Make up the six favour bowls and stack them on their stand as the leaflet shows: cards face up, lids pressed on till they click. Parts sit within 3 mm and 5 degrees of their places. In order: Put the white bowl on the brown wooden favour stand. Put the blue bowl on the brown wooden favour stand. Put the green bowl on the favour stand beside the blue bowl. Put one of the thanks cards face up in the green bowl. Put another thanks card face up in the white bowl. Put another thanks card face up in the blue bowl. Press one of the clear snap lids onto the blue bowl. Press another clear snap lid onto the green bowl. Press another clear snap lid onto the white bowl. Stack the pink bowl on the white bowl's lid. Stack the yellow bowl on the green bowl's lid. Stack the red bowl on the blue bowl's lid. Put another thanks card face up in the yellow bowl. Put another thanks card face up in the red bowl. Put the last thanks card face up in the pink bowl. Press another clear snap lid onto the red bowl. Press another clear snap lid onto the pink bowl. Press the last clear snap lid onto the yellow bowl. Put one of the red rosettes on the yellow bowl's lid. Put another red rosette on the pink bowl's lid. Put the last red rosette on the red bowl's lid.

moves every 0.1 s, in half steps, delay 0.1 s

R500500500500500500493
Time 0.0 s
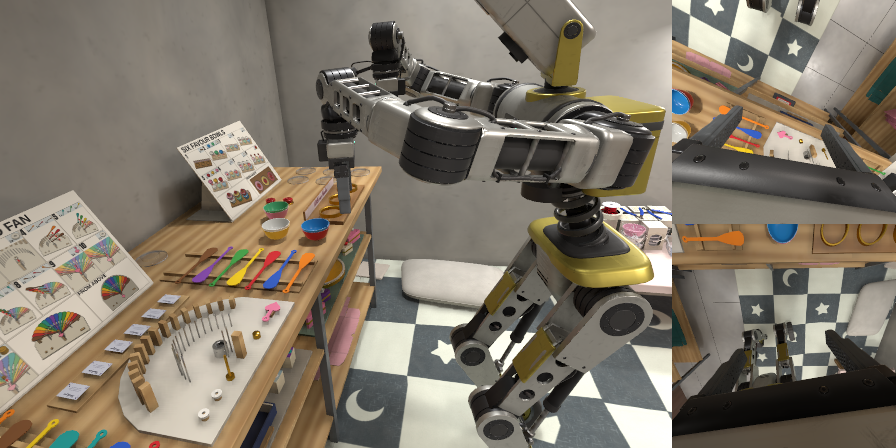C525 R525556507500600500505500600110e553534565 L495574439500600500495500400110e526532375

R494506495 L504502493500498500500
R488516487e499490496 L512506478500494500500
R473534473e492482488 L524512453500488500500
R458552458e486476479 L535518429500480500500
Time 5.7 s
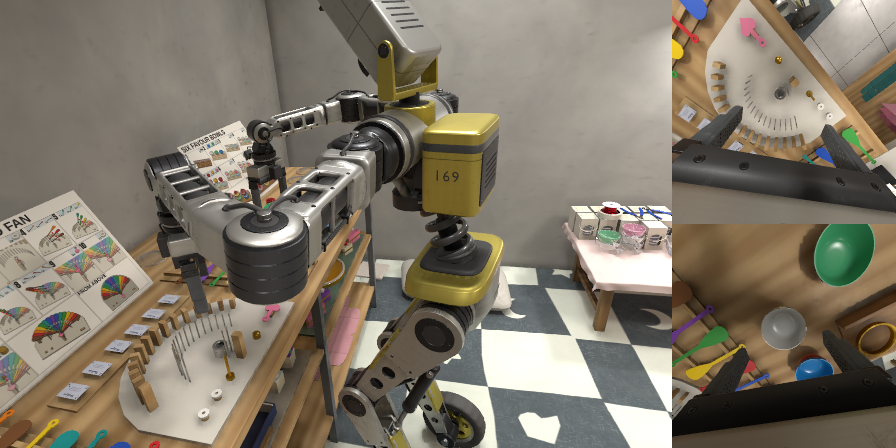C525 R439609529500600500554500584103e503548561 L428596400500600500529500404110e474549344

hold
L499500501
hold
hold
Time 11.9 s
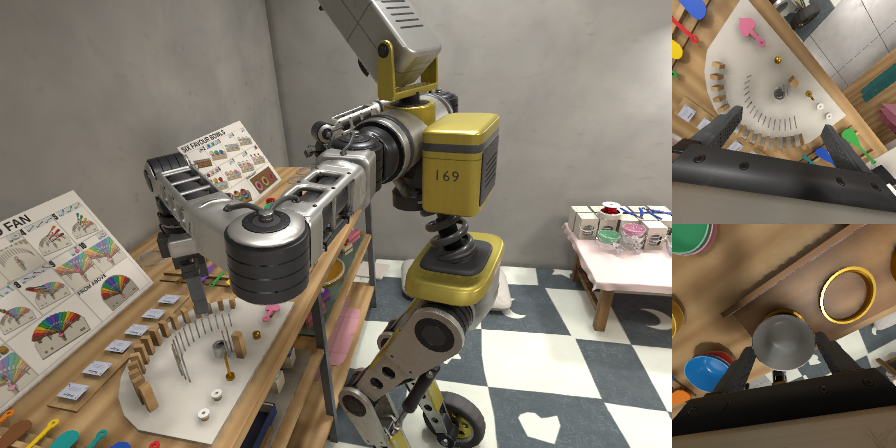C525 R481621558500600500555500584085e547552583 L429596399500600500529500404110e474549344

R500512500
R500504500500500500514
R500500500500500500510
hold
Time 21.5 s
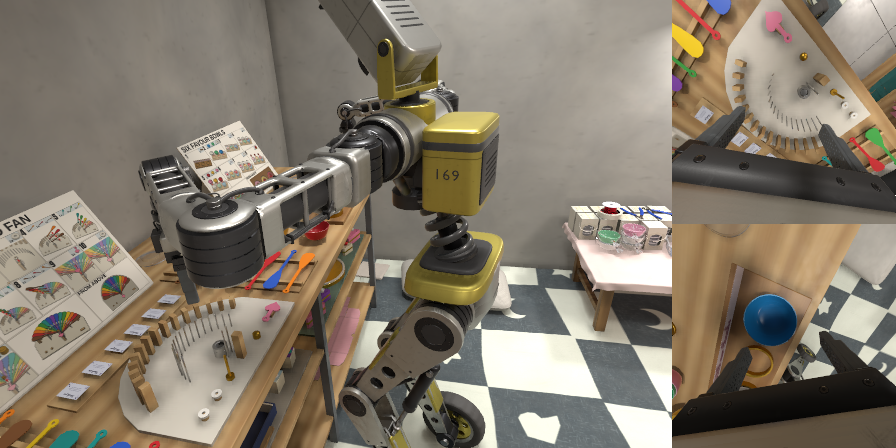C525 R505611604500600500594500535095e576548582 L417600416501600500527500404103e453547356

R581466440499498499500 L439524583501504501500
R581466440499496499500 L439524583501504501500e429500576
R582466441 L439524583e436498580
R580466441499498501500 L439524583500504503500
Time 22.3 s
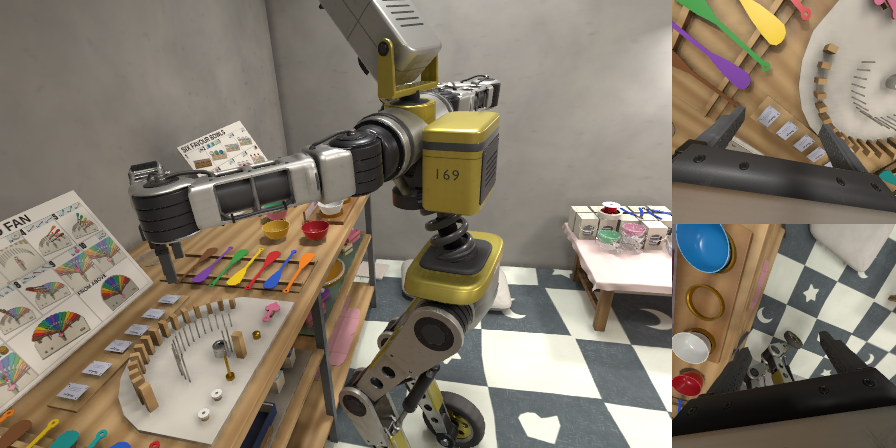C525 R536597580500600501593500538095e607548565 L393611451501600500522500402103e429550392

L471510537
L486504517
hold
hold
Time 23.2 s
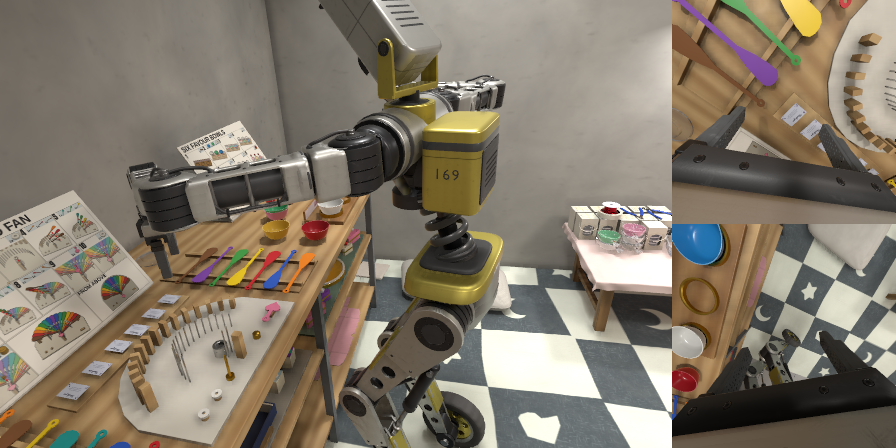C525 R538597579500600500593500537095e608548565 L387613458499600500521500402103e427551398

L500500500 B500500472
R501500501 L500500503500502500500 B500500461
R503500500 B500500451
B500500441
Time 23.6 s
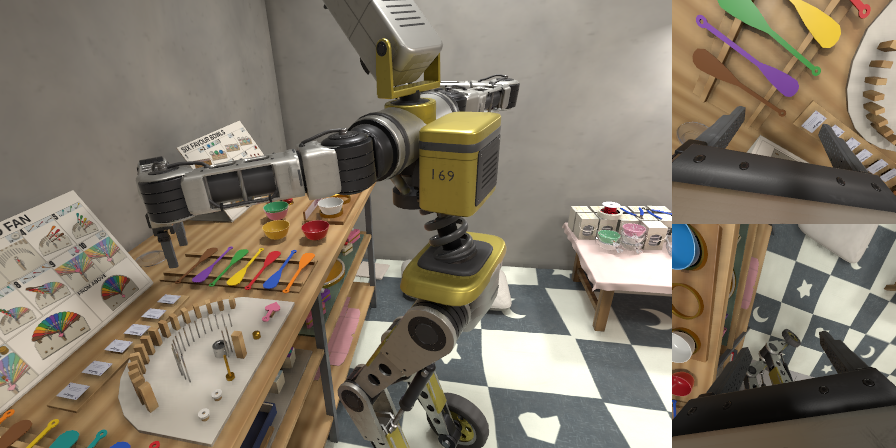C525 R551597579500600500596500527095e619549556 L389613475500600500510500400103e422551411

B500500434
R502500501 L502500501 B500500428
B500500424
B500500421
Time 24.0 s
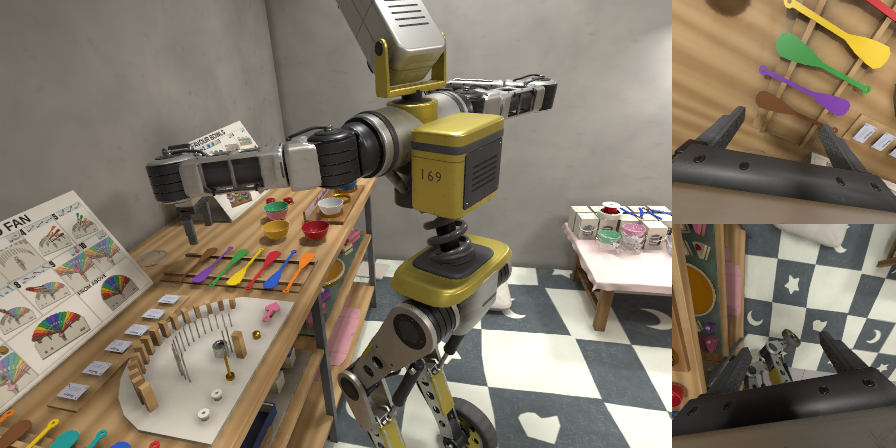C525 R577597574500600500600500506095e639549537 L396613506500600500489500401103e415551437

B500500420
B500500420
B500500423
B500500428
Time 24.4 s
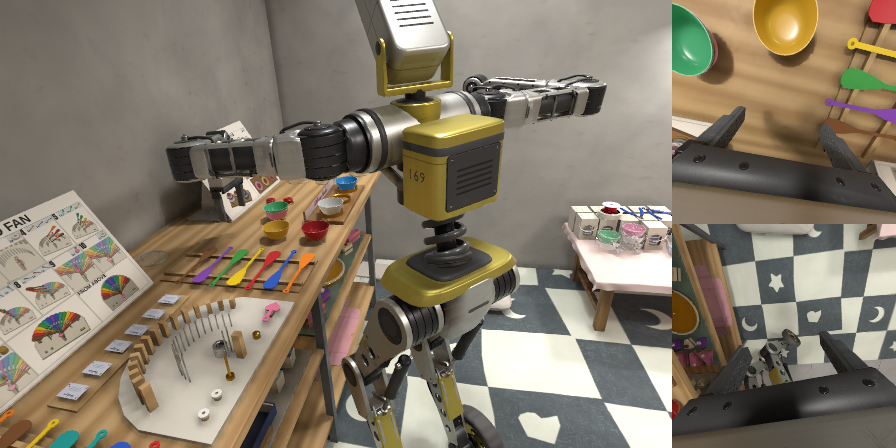C525 R604597562500600500599500483095e655549512 L412613538500600500466500406103e414551466

B500500435
B500500442
B500500451
R498500500 B500500461
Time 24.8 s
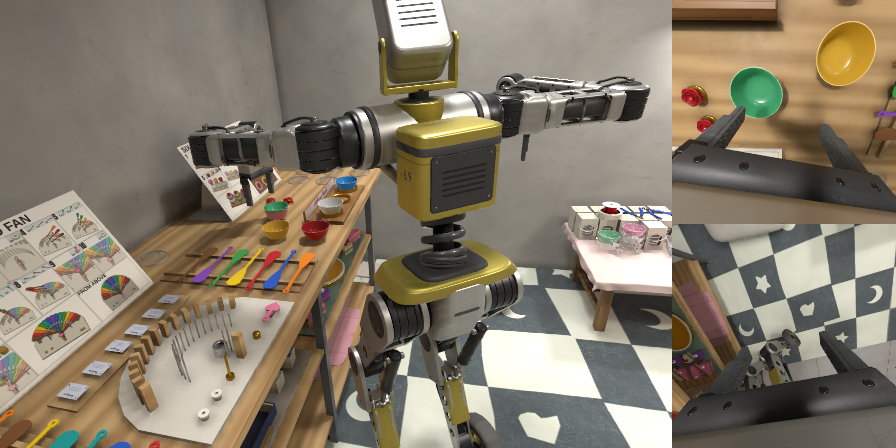C525 R621597549500600500594500466095e663549491 L429613559500600500450500413103e418551488

L498500500 B500500473
B500500484
R498500502 L496500498
hold
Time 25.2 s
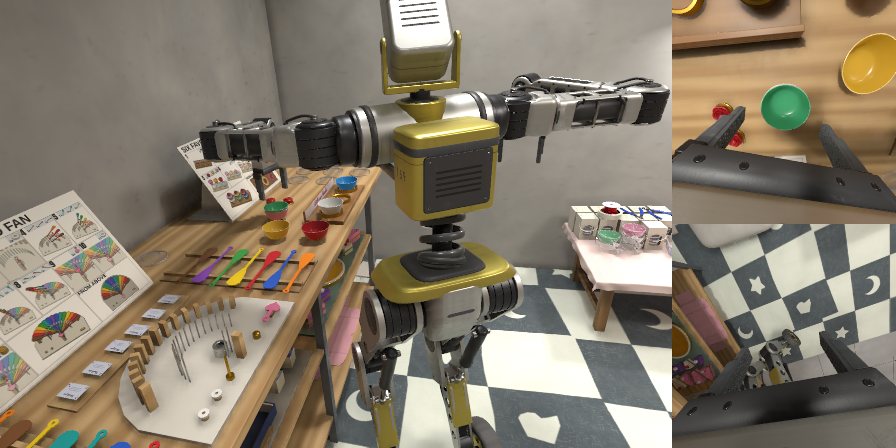C525 R626597544500600500592500461095e665548484 L434613565500600500445500416103e420551495

hold
hold
E501500
E514500
E542500
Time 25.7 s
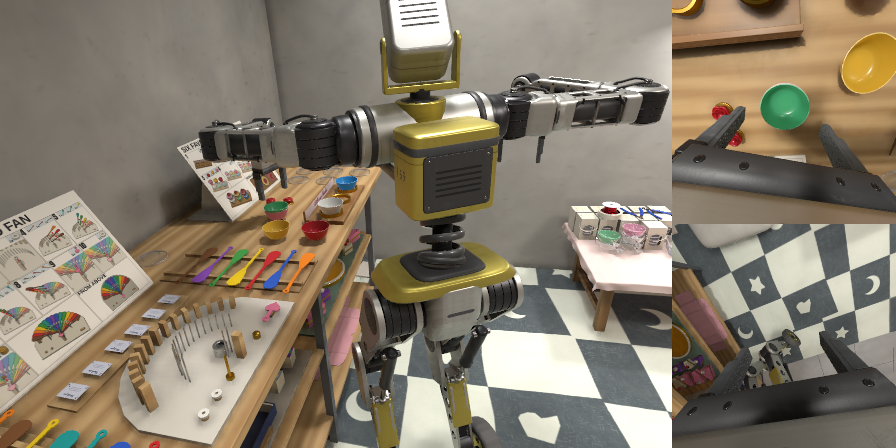C525 R626597545500600500592500461095e665548485 L434613565500600500445500416103e420551494

E575500
E600500
E606500
E592500
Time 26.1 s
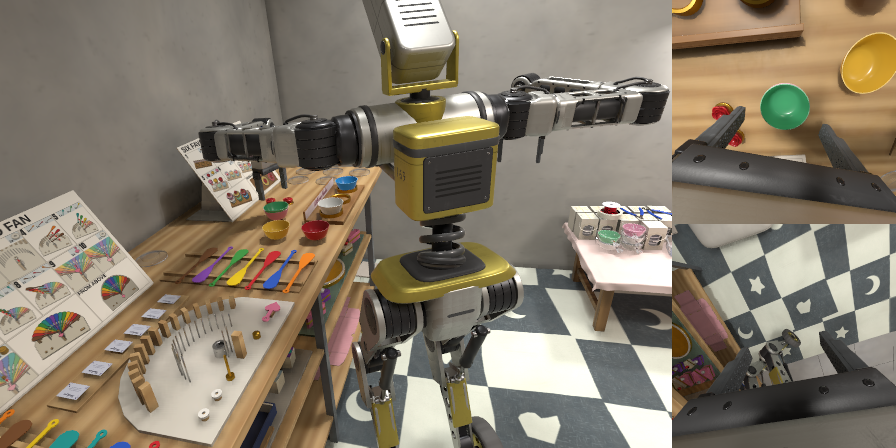C525 R626597545500600500592500461095e665548485 L434613565500600500445500416103e420551494

E561500
hold
hold
hold
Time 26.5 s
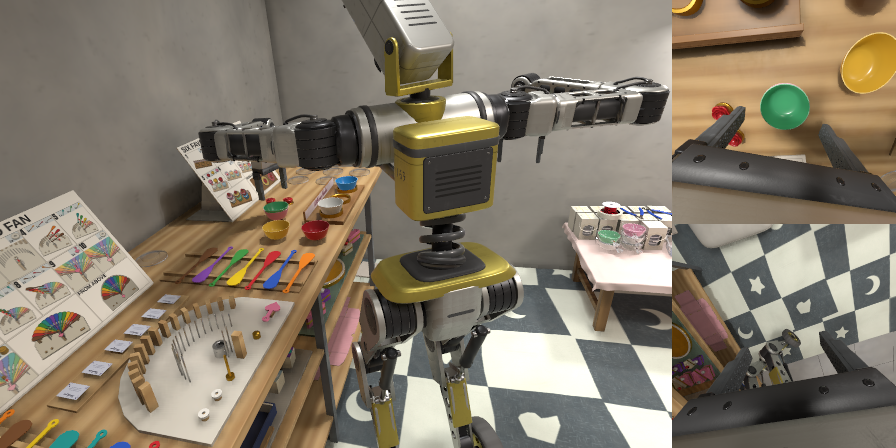C525 R626597545500600500592500461095e665548485 L434613565500600500445500416103e420551494

hold
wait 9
L500512500498498499500
L498526499
L499544497
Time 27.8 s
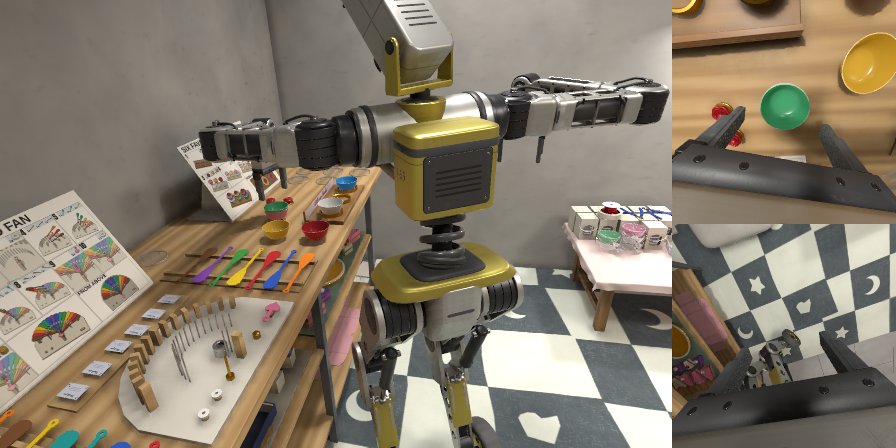C525 R626597545500600500592500461095e665548485 L434615565500600500446500416103e420552495

L500552500
L500544500
L500530500
L500514500
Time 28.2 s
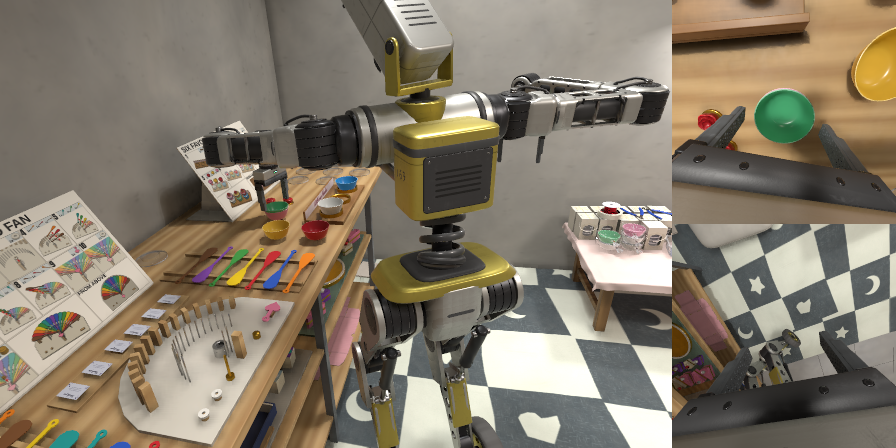C525 R626597545500600500592500461095e665548485 L434624565500600500446500416103e421556495

hold
hold
L500500500500500500489
hold
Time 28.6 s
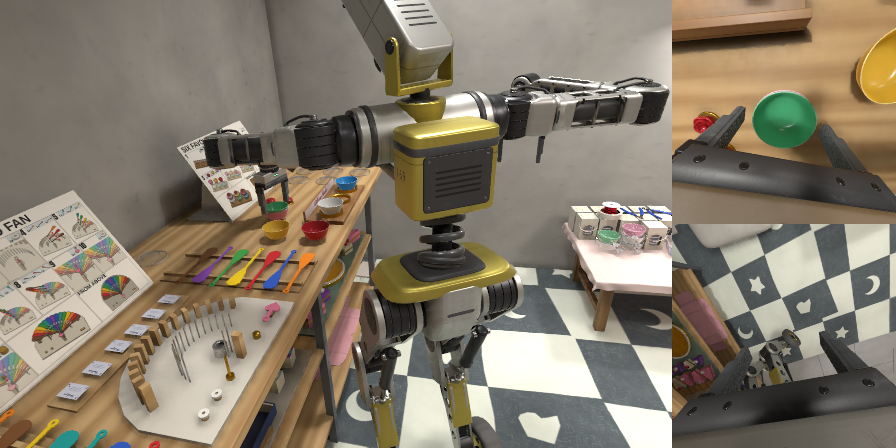C525 R626597545500600500592500461095e665548485 L434625565500600500446500416101e421556495

hold
hold
L500500500500500500488
hold
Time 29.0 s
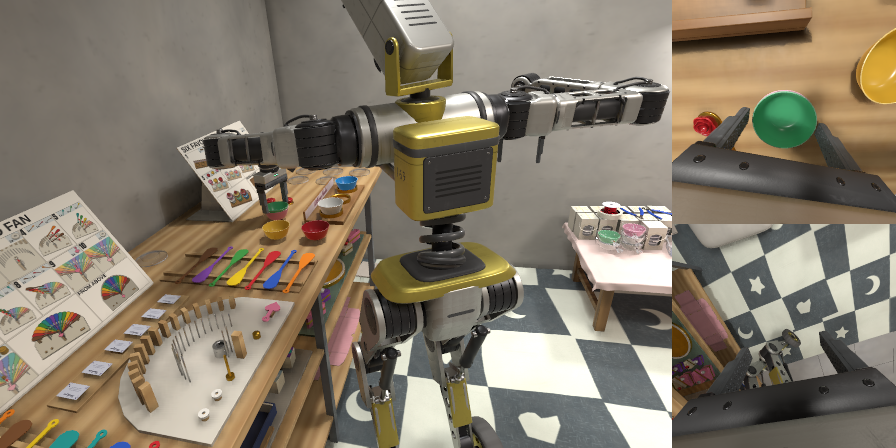C525 R626597545500600500592500461095e665548485 L434625565500600500446500416084e421556495

L500498500
L500490500
L500476500500500500495
L500456500
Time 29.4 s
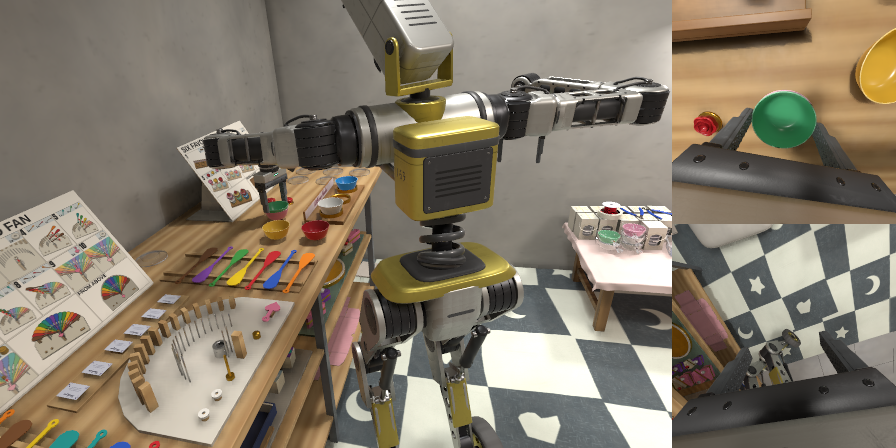C525 R626597545500600500592500461095e665548485 L434624565500600500446500416084e421555495

L500444500
L500450500
L500468500
L500486500
